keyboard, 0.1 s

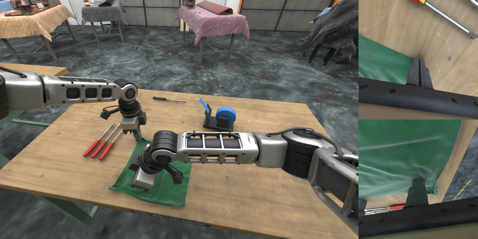R -136 462 224, -50 86 5, -9 1 -100, 0. L -161 461 393, 4 100 -7, 0 7 100, 2. Base. Camera 1328, 0 68 73, 100 0 0

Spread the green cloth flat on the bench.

L> w1 x2
